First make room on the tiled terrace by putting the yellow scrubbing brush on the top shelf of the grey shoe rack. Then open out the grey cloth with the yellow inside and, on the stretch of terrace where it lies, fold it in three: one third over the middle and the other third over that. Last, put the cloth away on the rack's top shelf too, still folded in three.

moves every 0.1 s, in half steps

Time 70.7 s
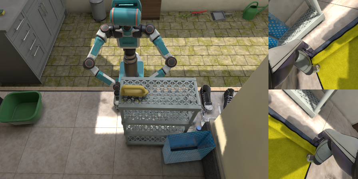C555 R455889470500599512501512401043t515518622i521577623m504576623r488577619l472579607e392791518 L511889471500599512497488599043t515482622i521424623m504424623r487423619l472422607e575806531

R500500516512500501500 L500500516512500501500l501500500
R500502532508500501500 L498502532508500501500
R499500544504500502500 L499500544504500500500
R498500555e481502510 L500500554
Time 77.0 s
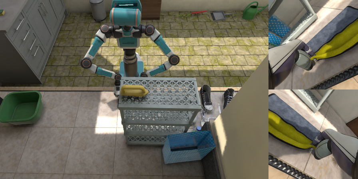C555 R454888495499600504498504400000t516543619i521559622m504557622r488553619l473555607e383798527 L510888495501600503501497600000t516458619i520443622m504444622r488448619l472446607e583809543

R505454461518500500500e503450473 L493454461518500500500
R504462447520500500500e511450471 L496462446520500500500
R501480437518500500500e517462472 L499480438520500500500
R498500436516500500500e523478477 L500498436516500500500
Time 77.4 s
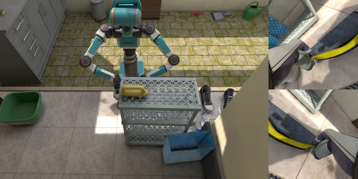C555 R454882484500598517498517402000t516543620i521558622m504556622r488553619l473555607e385789521 L509882483501598518501482598000t516459620i520443622m504444622r488448619l472446607e581803535

R497518444512500499500e524494483 L501516443510500501500
R495524456 L503526457506500501500
R495526476502500500500 L505526475
R499516488 L503516488
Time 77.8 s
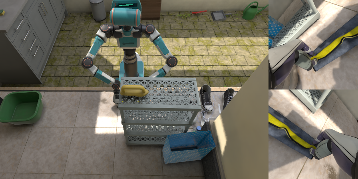C555 R453887476500598522498522402000t516543620i521558622m504556622r488553619l473555607e390789519 L510887475500597522501478597000t516459620i520443622m504444622r488448619l472446607e576804530

R500506496 L502508498
hold
L500500500
hold
hold
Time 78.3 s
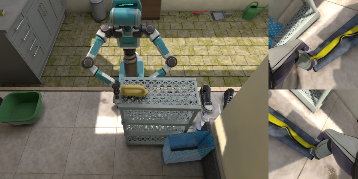C555 R453887476500598522498522402000t516543620i521558622m504556622r488553619l473555607e390790519 L510887475500598522501478598000t516459620i520443622m504444622r488448619l472446607e575804530

R500500502496500500500 L500500502496500498500
R500500502492500501500t501506497i500494498m500501499r500504501l499503501 L500500502492500499500t501494497i500506498m501500500r500497501l500497501
R500500500488500499500t500492501i500505501m500510501r500511501l498511501 L500498502488500499500t500507501i501494501m500490501r500490501l499490501
R500500502482500500500t499479502i500515501m500516501r500520501l499518500 L500498500482500500500t499520502i500484501m500486501r500480500l499481501
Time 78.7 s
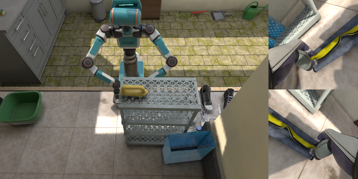C555 R453888476500599515498515401007t516540620i521561622m504562622r488560620l471562608e389791520 L510887475501599515501485599007t516461620i521440622m504439622r487441620l471439608e576805532

R500500502480500500500t499476503i500517501r500515500l500517500 L500498502480500500500t499523503i500483502m500482501r500476500l500481500e510506513
R500498502478500501500i500513500m500511500r500508499l501509499 L500500502478500501500i500487500r500486499l501487499
R500498502478500501500t500492500r500507499l501507499 L500500502478500501500t500507500i500494500m500493500l501493499
R500500502478500501500 L498500504478500501500t500502500
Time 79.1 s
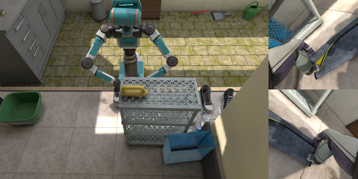C555 R453887475500600499498499400042t515519622i521577623m504576623r488575620l472577607e387795523 L510887475500600498501502600042t515481622i521424623m504424623r487423620l472423607e578807535

R500500500478500501500e499516510 L500500500478500501500
R500500498480500500500r500501500 L500500498480500500500
R501502490484500500500 L501500488484500500500
R501504478488500499500 L499502478488500499500
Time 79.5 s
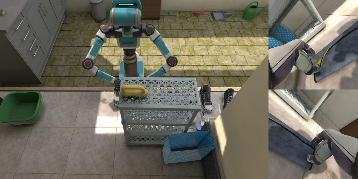C555 R453888473499599485498485401043t515518622i521577623m504576623r488577619l473579607e387798525 L510888472500599485501515599043t515482622i521423623m504423623r487423619l472422607e578810538

R499502460 L499502460492500501500
R500500448496500500500e516494486 L500502450e481496478
R499494444500500500500e520488482 L500496446500500500500
R500490452504500500500e516484482 L500488450504500500500
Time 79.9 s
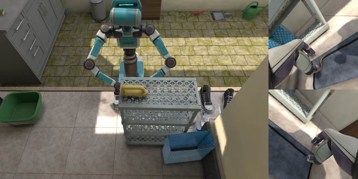C555 R453888462499599484498484401043t515518622i521577623m504576623r488577619l473579607e391798522 L509888462500599483501517599043t515482622i521423623m504423623r487423619l472422607e574810535

R499478472508500499500 L499478472508500499500
R500472500510498501500t500499500i500501500m500501500r500501500l500501500 L500472500510500499500t500501500i500499500m500499500r500499500l500498500
R502472538508498501500 L498474536510500501500
R502482570506500499500e473490511 L500482568r500499500
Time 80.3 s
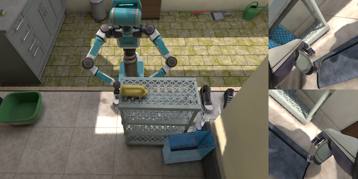C555 R454883466499599490499490401045t515518622i521578623m504577623r488578619l473580607e389793521 L509883465500600490501510599045t515482622i521423623m504423623r487423619l472420607e575806532

R502492586504500500500e474500517 L498492587504500500500
R504498588e478510519 L498498589
R504504572e486514516 L498502571
R501504546e491510509 L499504546
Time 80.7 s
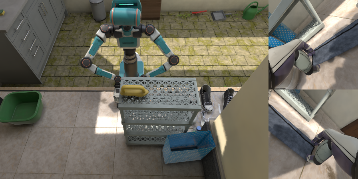C555 R454882482500600491499491400045t515517622i521578623m504577623r488578619l473580607e384795524 L509882481500600491501509600045t515483622i521423623m504422623r487422619l472420607e581807539

R501500522 L499500522
hold
hold
hold
R502506504500496500500 L499506494500504500500
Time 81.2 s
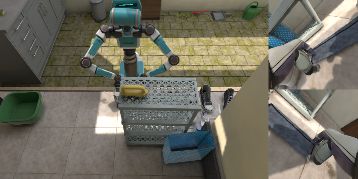C555 R454882484500600491499491400045t515517622i521578623m504577623r488578619l473580607e384795525 L509882483500600491501509600045t515483622i521423623m504422623r487422619l472420607e582808540

R503514508500490500500 L501516488500510500500
R503526512502484500500 L502526482500516500500
R504532514500482500500 L502530480500518502500
R503532512500486500500 L500530484500514502500e493498493
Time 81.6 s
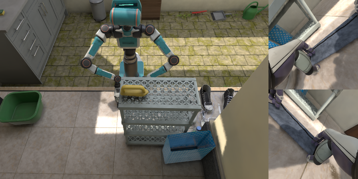C555 R455888486500600491510491401045t515517622i521578623m504577623r488578619l473580607e384797526 L509887479499600491512509599045t515483622i521423623m504422623r487422619l472420607e582808539

R503526506500492498500 L499526492500508500500
R500518502 L500516496
R500510502 L502510500
hold
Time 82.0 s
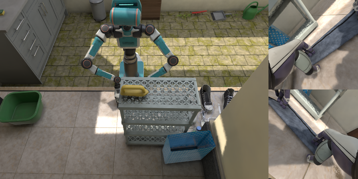C555 R455891487502600491513491401045t515517621i521578623m504578623r488578619l473580607e384799527 L509891478499600491515509598045t515483622i521423623m504423623r487422619l472420607e580808539

L500504502500500500500
Rt501500501
Ri500499500
Lt500499500
L502506500
hold
R500506500t502500501
Rt501501500i500498500m500499500r500498500l500498500 Lt500498500i500502500m500502500r500502500l500502500
Rt501505500i500495500m500495500r500495500l500495501 Lt500495500i500505500m500505500r500505500l500505501
